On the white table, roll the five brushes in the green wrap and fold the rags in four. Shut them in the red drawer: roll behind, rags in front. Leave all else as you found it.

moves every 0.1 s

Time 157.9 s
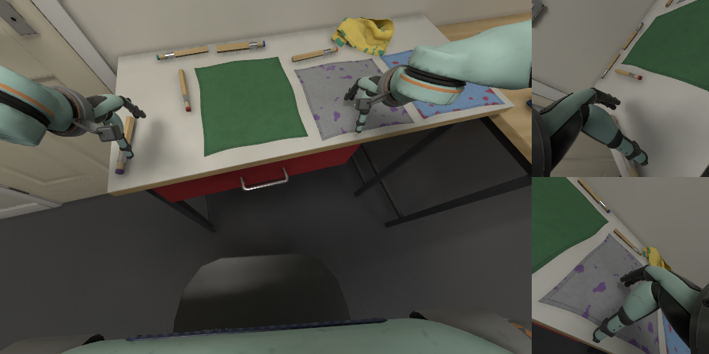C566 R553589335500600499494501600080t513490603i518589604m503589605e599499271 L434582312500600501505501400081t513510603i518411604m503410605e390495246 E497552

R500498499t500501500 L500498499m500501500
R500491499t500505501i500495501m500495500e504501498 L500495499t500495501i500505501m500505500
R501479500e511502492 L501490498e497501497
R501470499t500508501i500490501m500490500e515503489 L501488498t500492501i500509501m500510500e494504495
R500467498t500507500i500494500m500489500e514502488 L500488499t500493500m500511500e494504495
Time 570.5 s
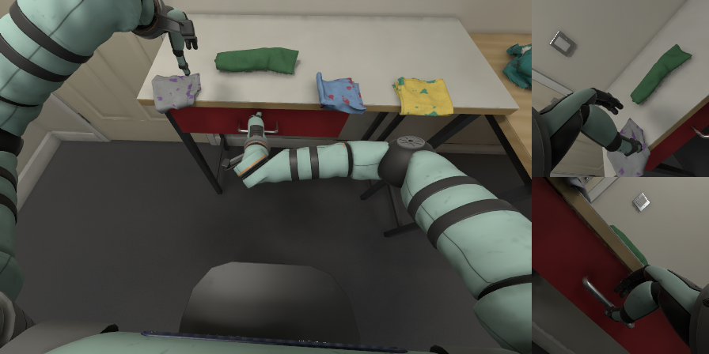C564 R491616349502582557504443582027t513520605i518559605m504560605e561576294 L458564354500599514495514401060t512497605i518424605m503424605e395552291 E503550

R502507503e496497502
R502507503
R502507503
R502507503
R501503502
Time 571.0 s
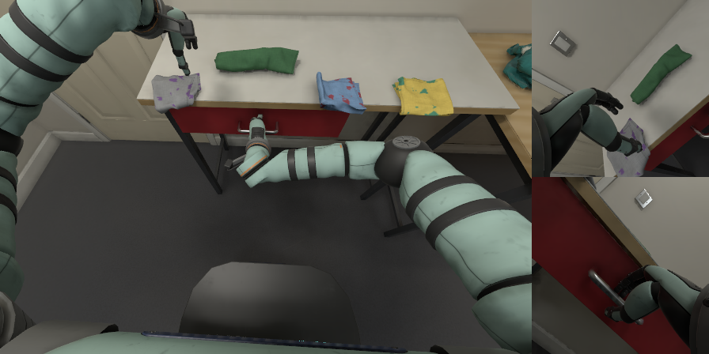C564 R492621351502582557504443582027t513520605i518559605m504560605e560576294 L458564354500599514495514401060t512497605i518424605m503424605e395552291 E503550

hold
hold
Rt500504500i500497500m500498500
Rt500506500i500495500m500496500
Ri500495500m500496500
Rt500504500i500495500m500496500
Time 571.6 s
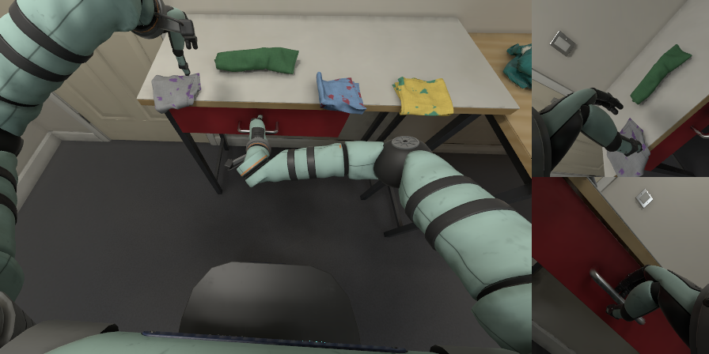C564 R492622351502582557504443582019t513524605i518555605m504557605e560576294 L458564354500599514495514401060t512497605i518424605m503424605e395552291 E503550

Rt500501499i500499499m500501500
Rt500506498i500496499m500498500
Rt500502500i500497500
Rt500503500m500496500
Ri500497500m500495500
Rt500503500i500495500
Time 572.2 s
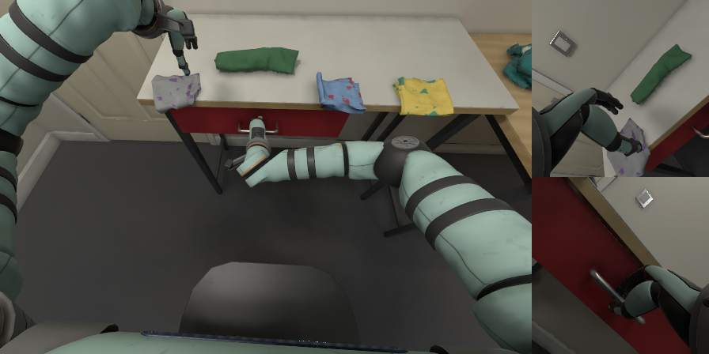C564 R492622351502582557504443582009t513529604i518550605m504552605e560576294 L458564354500599514495514401060t512497605i518424605m503424605e395552291 E503550

Rt500503500m500495500
Rt500503500i500496500m500495500
Ri500495500m500495500
Rt500498500m500495500
Rt499500500
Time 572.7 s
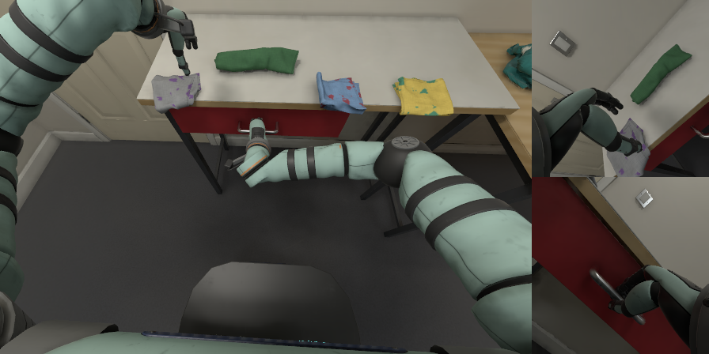C564 R492622351502582557504443582002t513531604i518545606m504545605e560576294 L458564354500599514495514401060t512497605i518424605m503424605e395552291 E503550

Rt501514495i499491496m500497498
Rt503527488i498483491m500494496
Rt505533481i498478486m500492494
Rt504530482
Rt505530483i498480488
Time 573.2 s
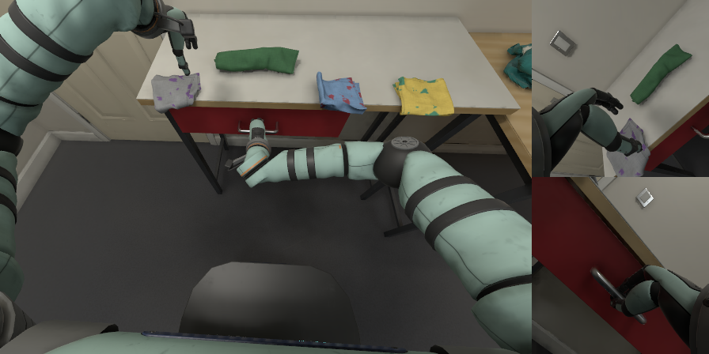C564 R492622351502582557504443582000t512535603i517541604m502540602e559576293 L458564353500599514495514401060t512497605i518424605m503424605e395552291 E503550

Rt505528484m502495498
hold
R501496494t505529483
R501496490
R500496486
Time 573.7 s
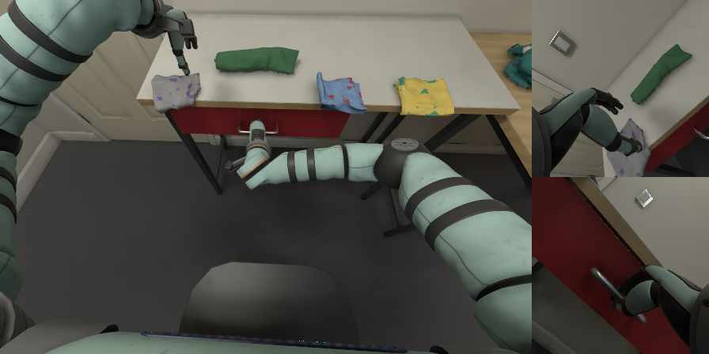C564 R492622349502582557504443582000t513535603i518542604m504540603e560577293 L458564353500599514495514401060t512497605i518424605m503424605e395552290 E503550

R500495484m500494496
R499495479e502505497
R499495474e502507496
R499495471e502511494
R499495470e502513492
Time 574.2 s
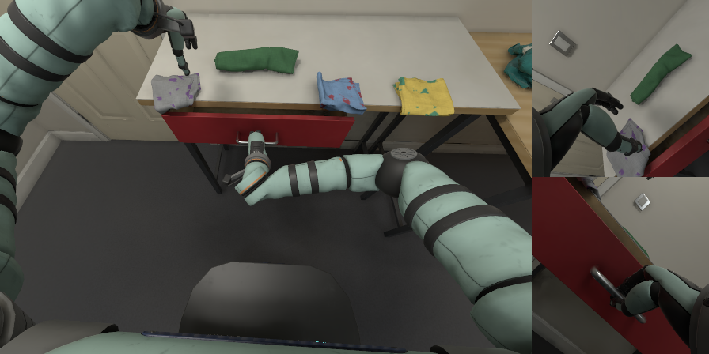C564 R491622339502582557504443582000t513535603i518542604m506540603e562582290 L458564353500599514495514401060t512497605i518424605m503424605e395552290 E503550

R499495472e501513492
R499494473e500513492
R498495472e499514490
R498496471e498515489
R498496470e498515488
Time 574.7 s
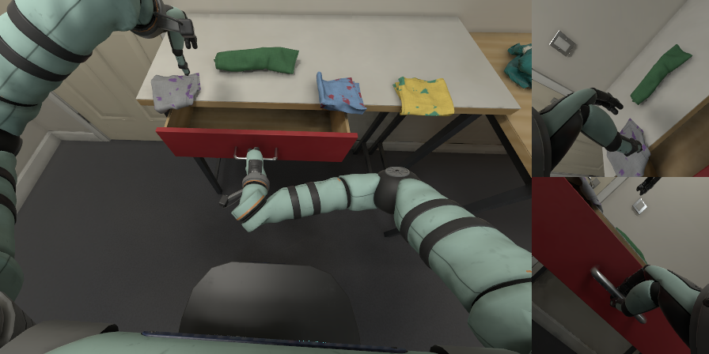C564 R490622325502582557504443582000t513535603i518541604m506540603e562590284 L458564353500599514495514401060t512497605i518424605m503424605e395552290 E503550

R499495470e498515487
R499495471e498515487
R499495473e498515486
R499495472e498518482
R499496473e498519480
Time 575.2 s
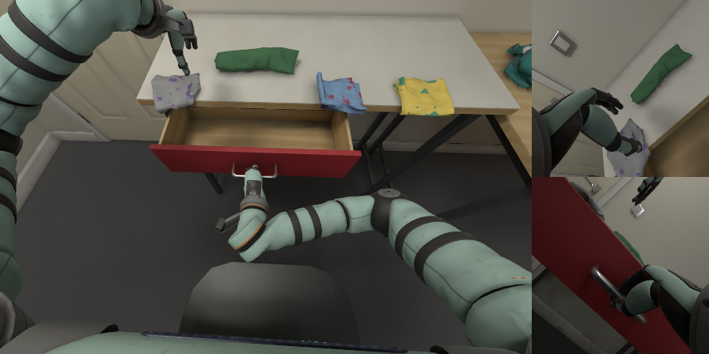C564 R490622311502582557504443582000t513535603i518541604m506540603e561599276 L458564353500599514495514401060t512497605i518424605m503424605e395552290 E503550

R500496482
R500496492
hold
hold
R500496490
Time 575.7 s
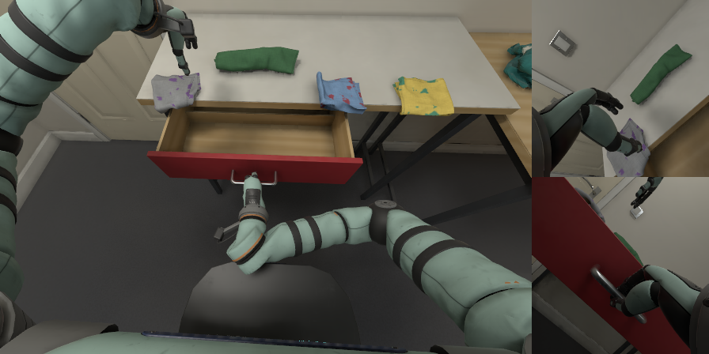C564 R490622307502582557504443582000t513535603i518541604m506540602e561602272 L458564354500599514495514401060t512497605i518424605m503424605e395552291 E503550

R500495482
R500496479
R500496480t503529483i498481490m498495497
R500496480e497511483
R499496480
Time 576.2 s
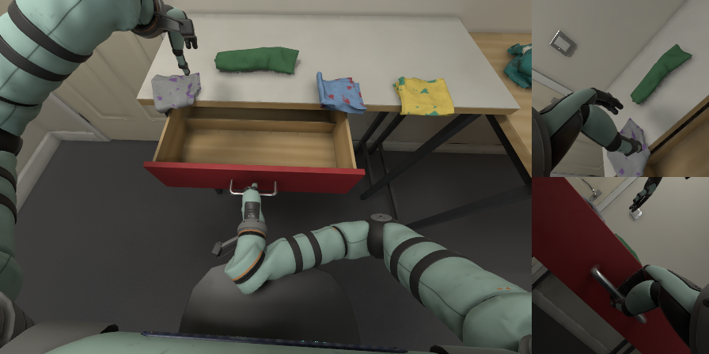C564 R490622298502582557504443582000t513535603i518542605m504540603e560608265 L458564353500599514495514401060t512497605i518424605m503424605e396552291 E503550

R500495479t503529483i498479489m500494497
R500495480
R500496486
hold
R501496497
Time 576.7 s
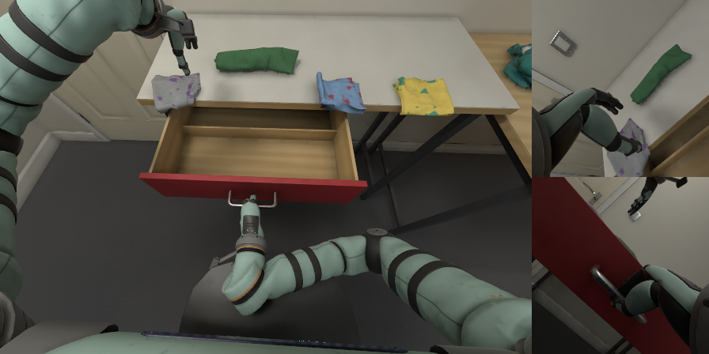C564 R489622291502582557504442582000t513535603i517542605m505539603e559611259 L458564354500599514495514401060t512497605i518424605m503424605e395552291 E503550

hold
hold
R501496495e499503494
R500496492e499505491
R500496491e499504491
R501496491
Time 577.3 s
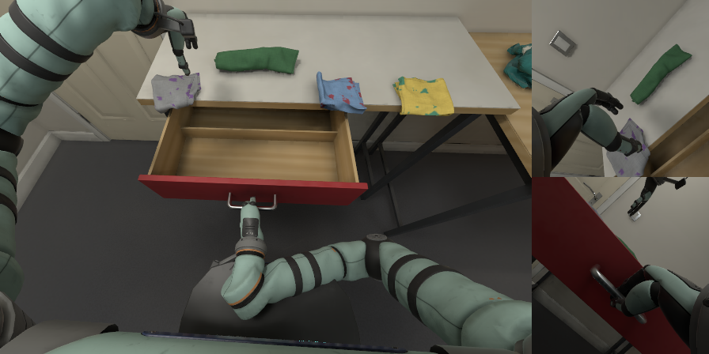C564 R489622289502582557504443582000t513535603i517542605m505539603e559613256 L458564354500599514495514401060t512497605i518424605m503424605e395552291 E503550

hold
hold
hold
R500496495
R500496492
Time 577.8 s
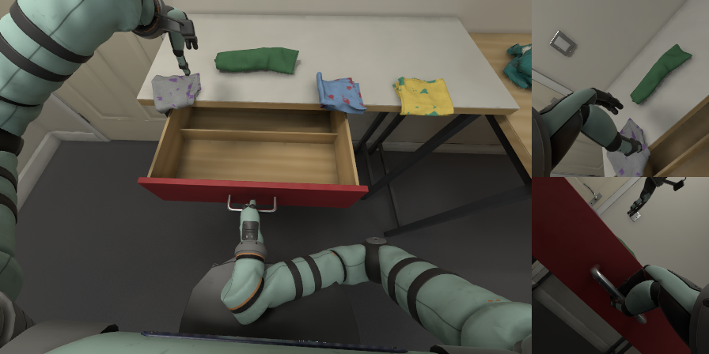C564 R489622288502582557504443582000t513535603i517542605m505539603e559614255 L458564354500599514495514401060t512497605i518424605m503424605e396552291 E503550

R500496490
R499495491
R500495493
hold
hold
hold
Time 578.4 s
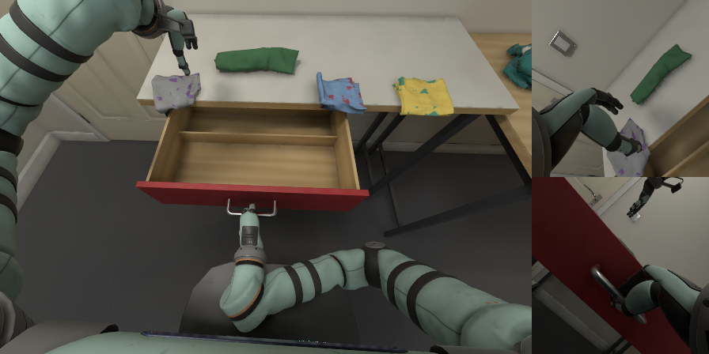C564 R489622286502582557504443582000t513535603i517542605m505539603e558615253 L458564354500599514495514401060t512497605i518424605m503424605e395552291 E503550

R500496494
R501496491
R501496490e499504490
R500496491e499505489
Re499502494
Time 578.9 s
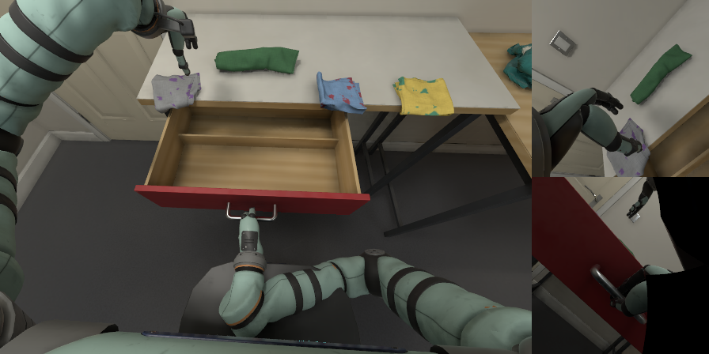C564 R489622283502582557504443582000t513535603i517542605m505539603e558616249 L458564354500599514495514401060t512497605i518424605m503424605e396552291 E503550

R501496496
hold
hold
R500496494
R500496492
R500496490
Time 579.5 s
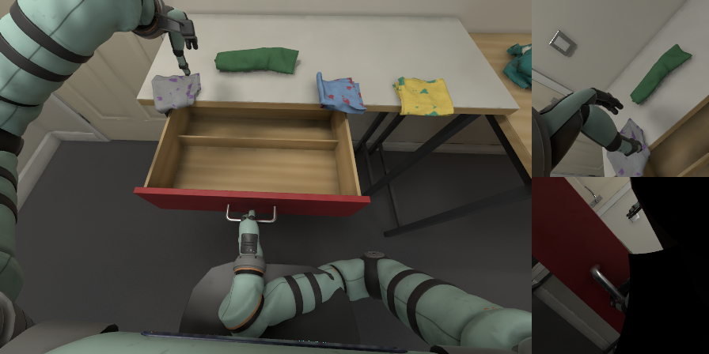C564 R489622281502582557504443582000t513535603i517542605m505539603e558617248 L458564354500599514495514401060t512497605i518424605m503424605e395552291 E503550

R500495491
R500495493
hold
hold
hold
R500495495
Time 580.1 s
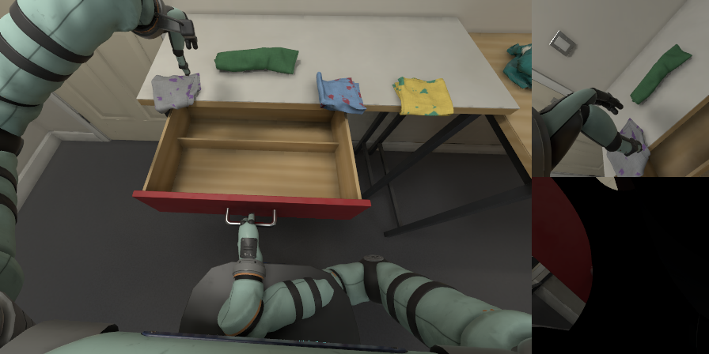C564 R488622279502582557504443582000t513535603i517542605m505539603e558617246 L458564354500599514495514401060t512497605i518424605m503424605e395552291 E503550

R500495492
R501495491
R501495491
R500495493
hold
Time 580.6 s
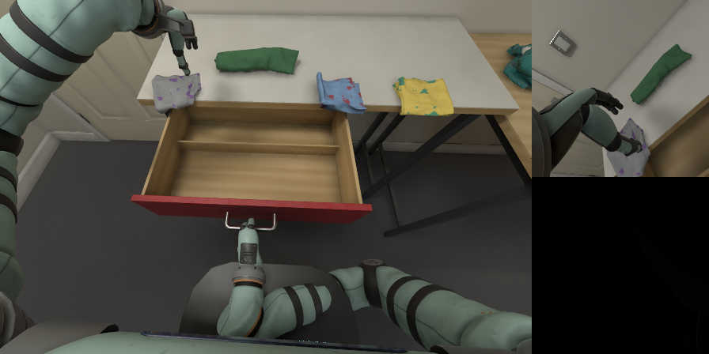C564 R489622277502582557504443582000t513535603i517542605m505539603e558618244 L458564354500599514495514401060t512497605i518424605m503424605e396552291 E503550

hold
hold
hold
Re498499505
Re498497511
Rt502530483e497496512
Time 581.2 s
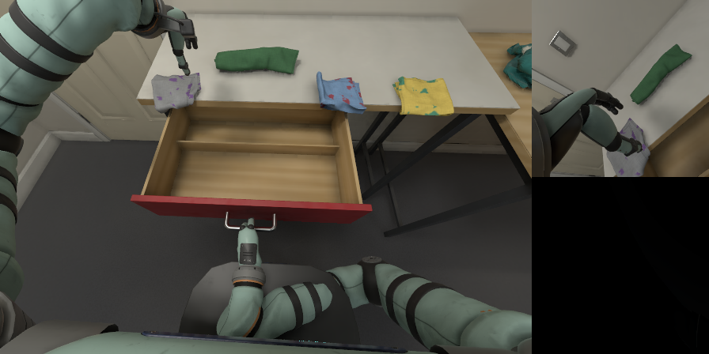C564 R488622277502582557504443582000t513535603i517542605m505539603e557617246 L458564354500599514495514401060t512497605i518424605m503424605e395552291 E503550

hold
hold
R501496497
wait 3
R501496500
R501496502
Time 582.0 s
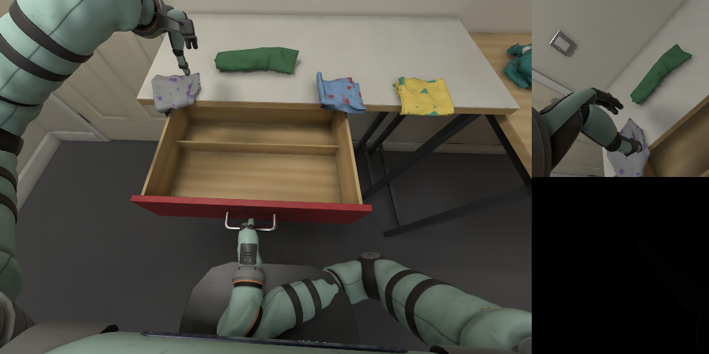C564 R488622277502582557504443582000t512534603i517541605m505538603e557617248 L458564354500599514495514401060t512497605i518424605m503424605e396552291 E503550

R501496502t502531482i498481489
hold
hold
hold
Ri498482490
R501496500 B499500500
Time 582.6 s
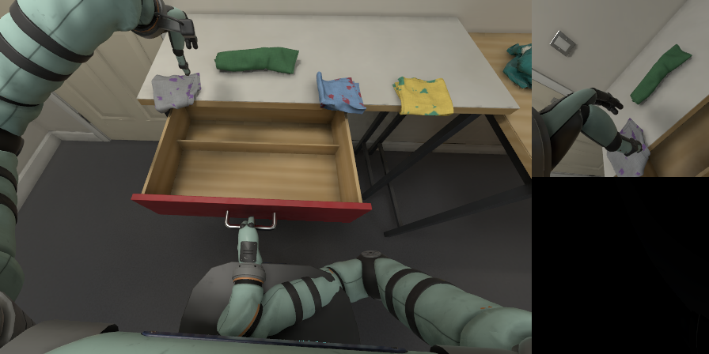C564 R488622278502582557504443582000t512534603i518541604m505538603e557616248 L458564354500599514495514401060t512497605i518424605m503424605e396552291 E503550

R501496501 B498500500
R501496502 B497500500
R501496504 B495500500
R501496505 B494500500
R501496506 B493500500
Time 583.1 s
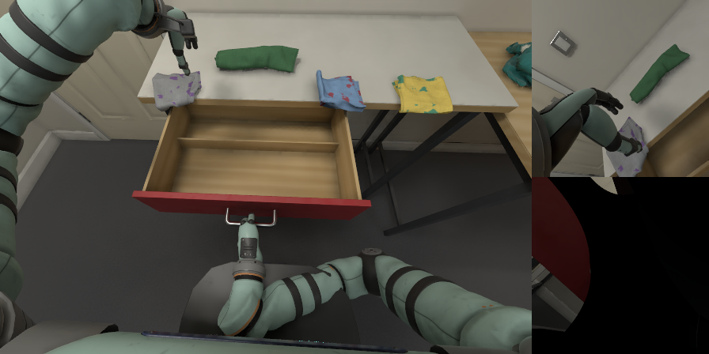C564 R488622280502582557504442582000t512534603i517541604m505538603e557616250 L458564354500599514495514401060t512497605i518424605m503424605e395552291 E503550

R501496507 B491500500
R501496508 B490500500
R501496509 B489500500
R502496510 B488500500
R502496511 B487500500
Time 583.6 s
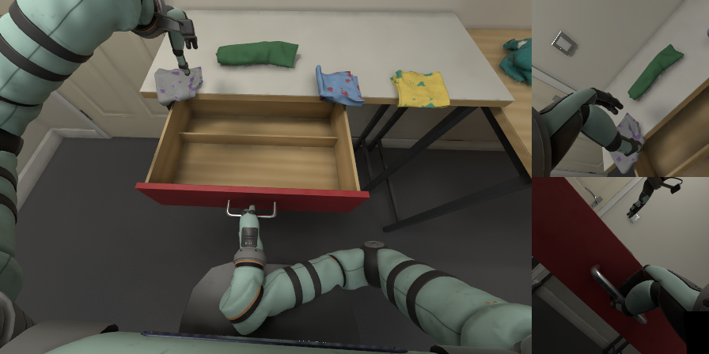C564 R489622285502582557504443582000t512534603i517541604m505538603e558614254 L458564354500599514495514401060t512497605i518424605m503424605e395552291 E503550

R501496512 B486500500
R501496512 B486500500
R502496513e502493514 B485500500
R502496514e502492515 B484500500
R501496514e502492513 B484500499
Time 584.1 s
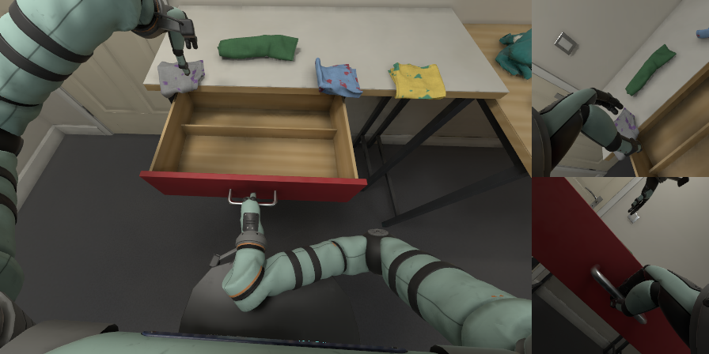C564 R489622293502582557504443582000t512534603i517541604m505538603e560611260 L458564354500599514495514401060t512497605i518424605m503424605e396552291 E503550

R502496514e502492512 B484500499
R502496514e503492513 B483500500
R502496514e502492513 B483500500
R502496513i498481490e502492512 B484500500
R502496513e502492512 B484500500
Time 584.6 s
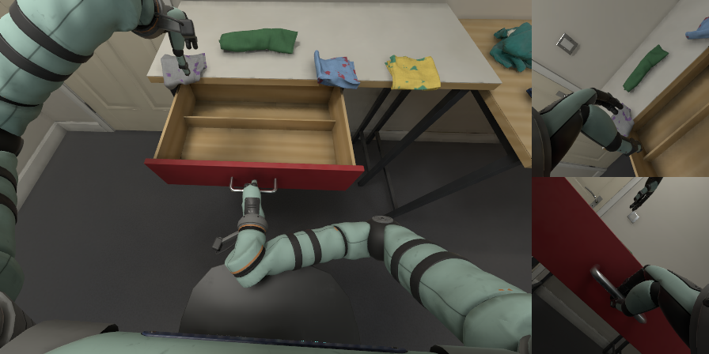C564 R490622302502582557504443582000t512535603i518541605m505539603e561607266 L458564354500599514495514401060t512497605i518424605m503424605e396552291 E503550

R502496513e502492512 B484500500
R502496513i498480489e502492511 B484500500
R502496512e502492510 B485500500
R502496511e502491510 B486500500
R502496511 B486500500
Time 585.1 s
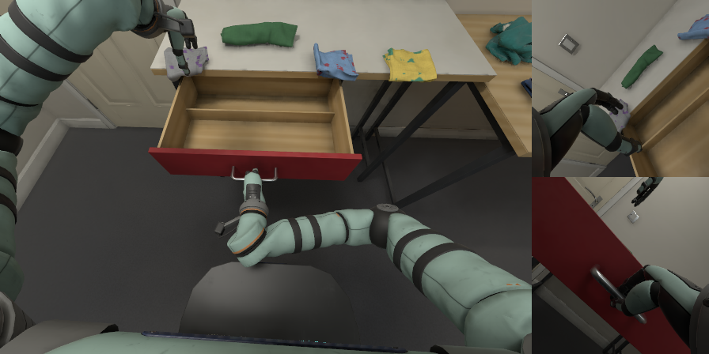C564 R490622311502582557504443582000t512535603i518542605m505539603e562603271 L458564354500599514495514401060t512497605i518424605m503424605e396552291 E503550

R501496510 B487500500
R502496509 B488500500
R502496508 B489500499
R501495507 B490500499
R502496506 B491500500
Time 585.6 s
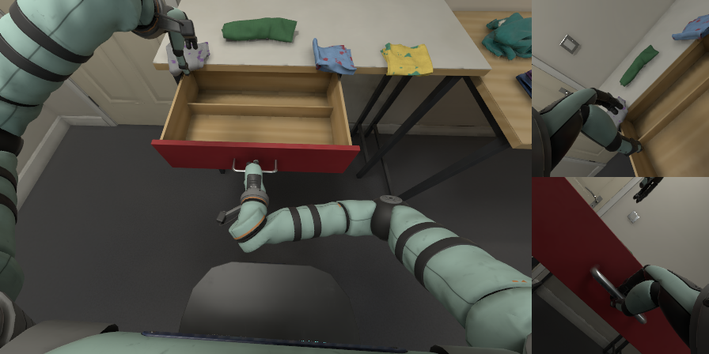C564 R490622317502582557504443582000t512535603i518542605m505539603e563600275 L458564354500599514495514401060t512497605i518424605m503424605e396552291 E503550

R502496505500500500500 B492500500
R501495503 B494500500
R501496501 B496500500
R502496501 B497500500
B498500500
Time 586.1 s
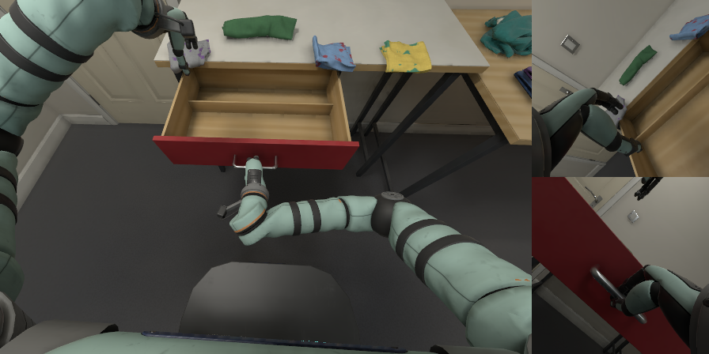C564 R490622320502582557504443582000t512535603i518542605m505539603e563599276 L458564354500599514495514401060t512497605i518424605m503424605e396552291 E503550

hold
hold
R501498498
R501498497
R501497495
R501497493
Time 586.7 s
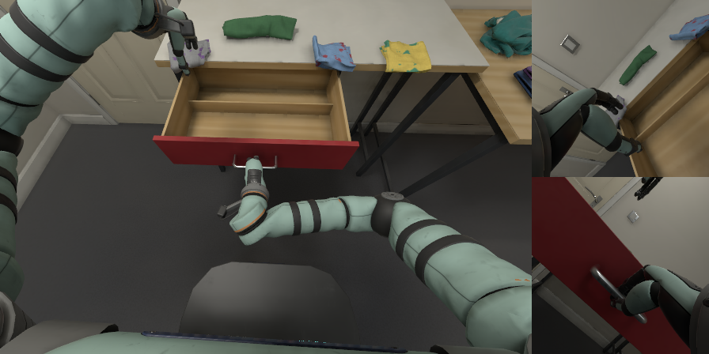C564 R490622320502582557504443582000t512535603i518542605m505539603e563599276 L458564354500599514495514401060t512497605i518424605m503424605e396552291 E503550

R501497493
hold
hold
hold
R501497495
R501497493
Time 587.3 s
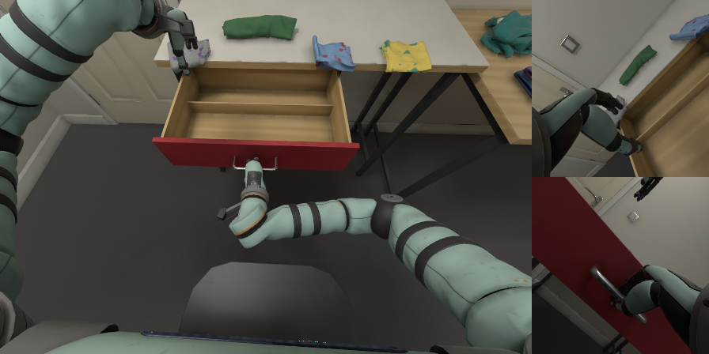C564 R490622318502582557504443582000t512535603i518542605m505539603e563600275 L458564354500599514495514401060t512497605i518424605m503424605e396552291 E503550

R501497492
R501497492
hold
hold
hold
R501497496
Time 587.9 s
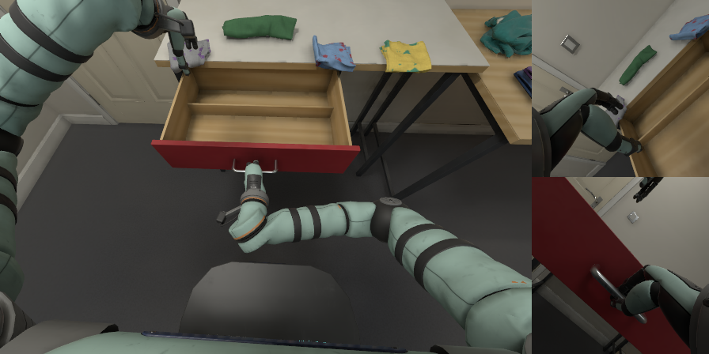C564 R490622316502582557504443582000t512535603i518542605m505539603e563601274 L458564354500599514495514401060t512497605i518424605m503424605e396552291 E503550

R501497494
R501497493
R501496493
hold
hold
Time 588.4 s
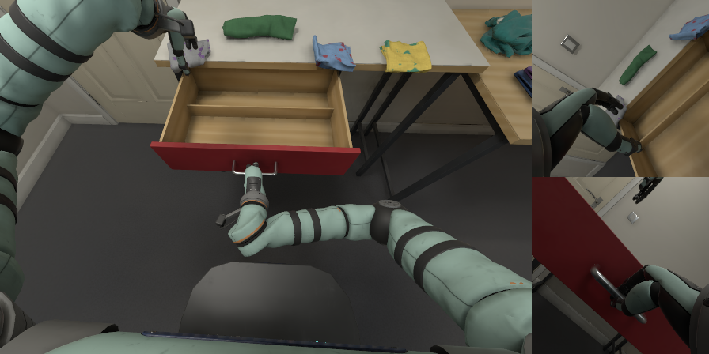C564 R490622314503582557504443582000t512535603i518542605m505539603e562602273 L458564354500599514495514401060t512497605i518424605m503424605e396552291 E503550

hold
R501497495
R501497493
R501496492
R501496491t501529483i497478488m499494496
R501496491
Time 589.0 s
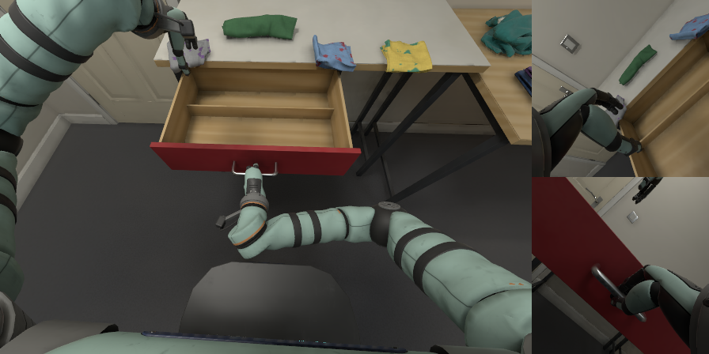C564 R490622313503582557504443582000t513537603i518544606m506540603e562603271 L458565353500599514495514401060t512497605i518424605m503424605e396552290 E503550

Rt505529483i497476487
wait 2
R500496495
R500496498t502522488i497480491m498494497e500495506
R501496498t501508497i499493498m499498499
Rt500500499i500501500m501501500
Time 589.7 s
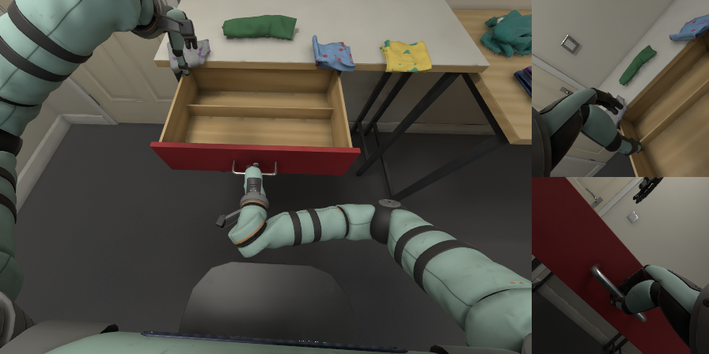C564 R490622314503582557504443582000t514536603i519545606m505540603e562602273 L458564353500599514495514401060t512497605i518424605m503424605e395552291 E503550

Rt500500499i500501499m501502500
Rt500500499i500501499m501503500
R500498498t500499500i500502500m501503500
Rt499498500i500505500m500504500
Rt499498500
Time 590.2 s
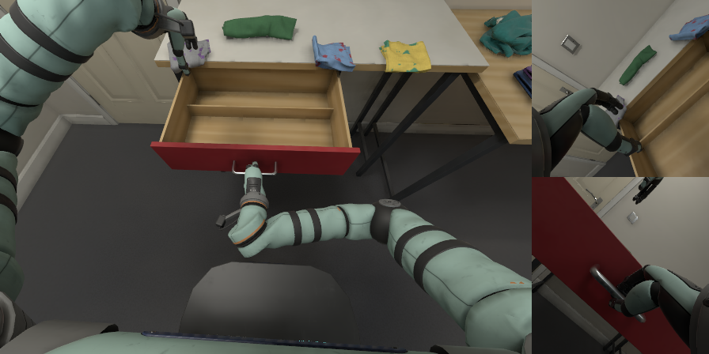C564 R490622314502582557504443582001t514533603i519548606m507545604e562602273 L458564354500599514495514401060t512497605i518424605m503424605e395552291 E503550

Rt499497500i500504500m500504500
Rt499494501i499504500m500506501
Rm499505501
Rm498504501
Rt500496501i500502500m498503501
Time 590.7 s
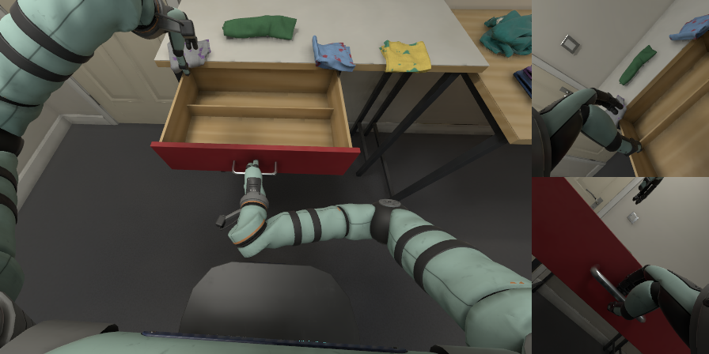C564 R490622314502582557504443582012t513527604i518553606m506552605e562602273 L458564354500599514495514401060t512497605i518424605m503424605e395552291 E503550

Rt500495500i500504500m498505501
Rt500495500
Ri500502500
R501498499
hold
Rt500498500i500502500m499502500
Rt500496500i500504500m499504500
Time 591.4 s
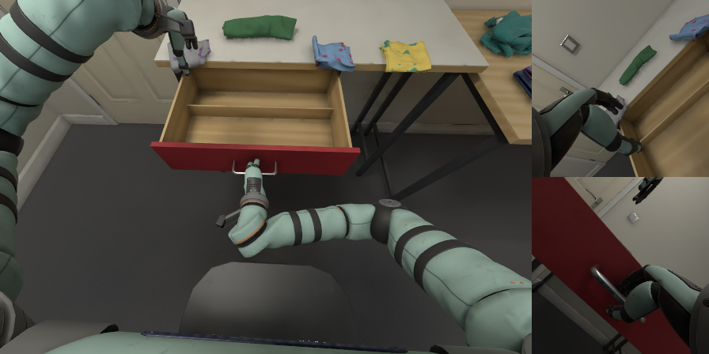C564 R490622314502582557504443582023t513522604i518557606m504557606e562602273 L458564354500599514495514401060t512497605i518424605m503424605e395552291 E503550

hold
hold
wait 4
R501498499
R501493497
R501487494
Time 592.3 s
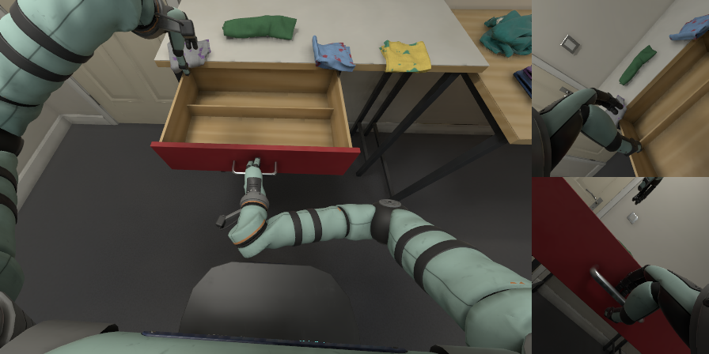C564 R490621314502582557504443582030t513518604i518561606m503560606e562602273 L458564354500599514495514401060t512497605i518424605m503424605e395552291 E503550

R501484493
R501482493t500499500i500501500m500502500
R502477494499500500500
R504471495498500500500t500498500i500502500e497500500
R503468496497500500500t500498500m500502500e494500501
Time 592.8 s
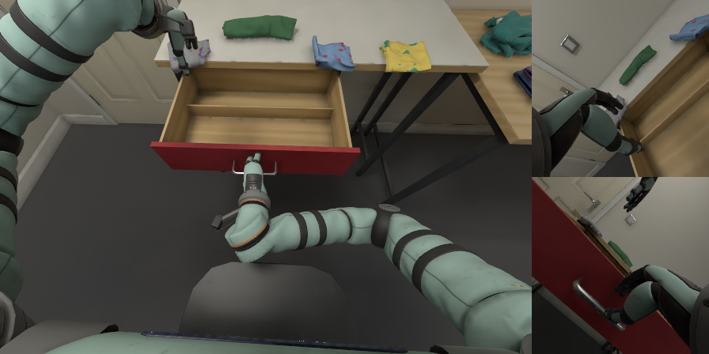C564 R491610311502583555504445583032t513517604i518562606m503562606e561604271 L458564354500599514495514401060t512497605i518424605m503424605e395552291 E503550

R502471498497501500500e491500500
R502482499e494500500
R501493499
hold
hold
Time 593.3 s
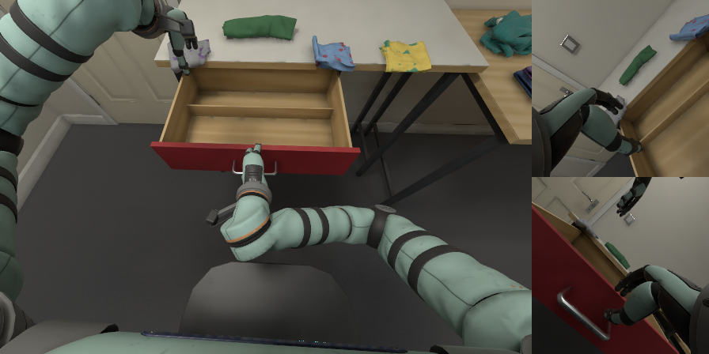C564 R492602310503585553504447585034t513516604i518563606m503564606e559604271 L458564354500599514495514401060t512497605i518424605m503424605e395552291 E503550

R505485511498499502500t500496500i500504500m500503500
R510472522496498504500t500497500i500502500m500502500
R510469526495498505500t500493500i500506500m500506500
R508468526495498504500t500498500i500502500m501501499e506482519
R508468525495498504500t500494500i500506500m501506499e505480520
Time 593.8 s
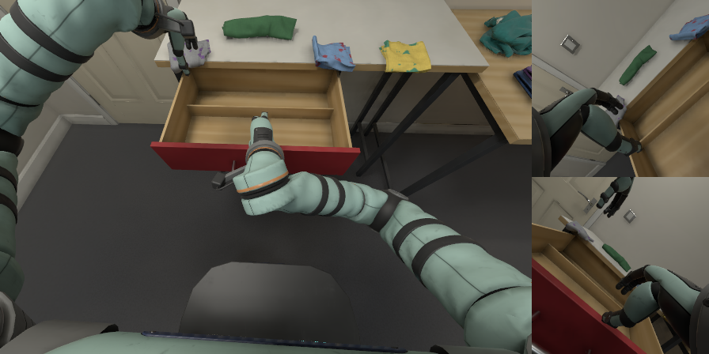C564 R495589323495589545505455589044t512511604i518568606m503568605e561598278 L458564354500599514495514401060t512497605i518424605m503424605e395552291 E503550

R509469525495498505500t500498500i500502500m500501500 L502498500t500503500i500498500m500497500
R507476530495499505500t500493500i500507500m500507500 L507499506500501497500
R505483535494500506500t500498500i500502500m500502500 L513500512500503493500
R505485538494501506500t500493500i500507500m500507500e508475518 L516501515499504492500t500504500i500496500m500496500
R505483539494501506500t500497500i500502500m500502500e507473519 L516501516499503492500t500502500i500497500m500498500
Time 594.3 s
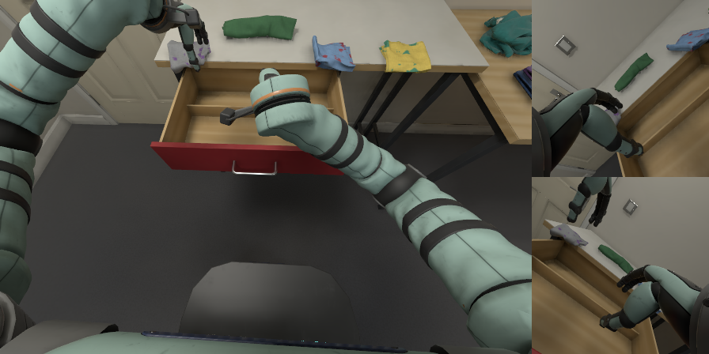C564 R498578341486593534508467594058t512504605i518575606m504575605e563587287 L464565360510599512493513401068t512501605i518421605m503420605e399555293 E503550

R506483540493501506500t500492500i500507500m500507500e505474516 L515502516500503492500t500505500i500494500m500495500
R506485540493500506500t500497500i500502500m500503500e503475514 L515503516500503492500t500502500i500498500m500498500
R506486540494500506500t500493500i500507500m500508500e502475513 L515503515500503492500t500506499i499495500m500494500
R506487540494501507500t500497500i500503500m500503500e499476512 L515503515500503492500t500502500i499498500m500497500
R505487540494501507500t501493499i500508499m500508500 L515502516500503491500t501506499i500495499m500493500
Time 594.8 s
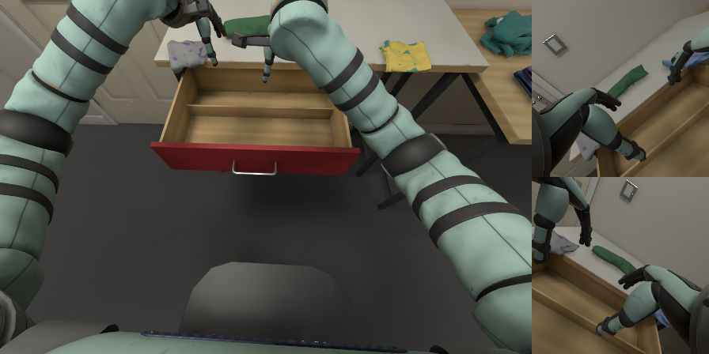C564 R500572363475595521512482598073t512497605i518582606m504582605e563573295 L472567369526596510489513401080t512507604i517414605m503415605e406560296 E503550

R504487537494501506500t501493499i500507499m500508500 L514501514500503492500
R503491522 L508500508501502495500i500497499
R502496506 Lm500499500
R501499499 L501498498t500501500
hold
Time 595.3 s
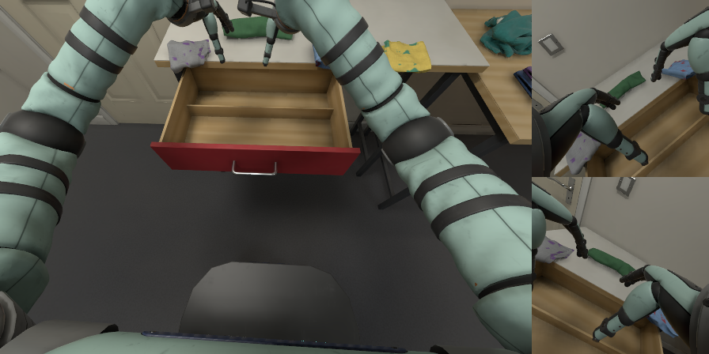C564 R500569372471594517513486598080t513490603i518587605m503590605e560566297 L475568372532594510487514402081t513511603i518411604m503410605e410561297 E503550

hold
hold
L501499499
R500500499
L501498498
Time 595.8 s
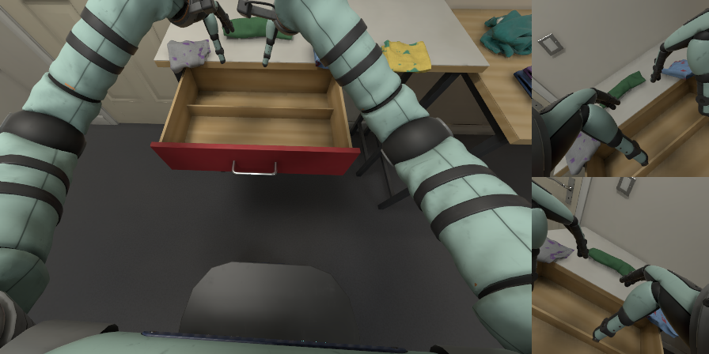C564 R500570372471594517513486598080t513490603i518587605m503590605e560567297 L475568372532594510487514402081t513511603i518411604m503410605e410562297 E503550

L501498498
R501498499
hold
B503500500
B511501500
B522503500
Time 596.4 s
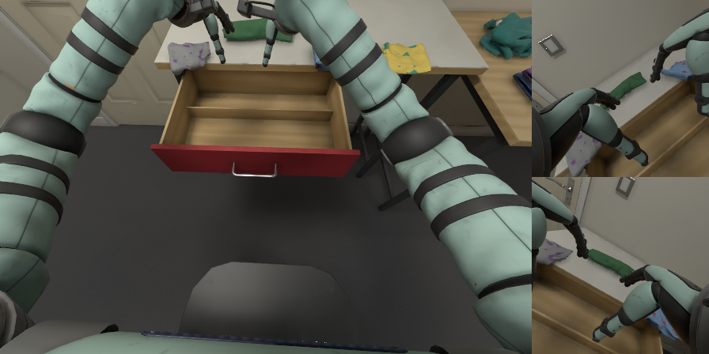C564 R500569373471594518513486598080t513490603i518587605m503590605e560567298 L475568373532594510487515402081t513511603i518411604m503410605e410562298 E503550

B534504500
B543504500
B548505500
B551505500
B552505499
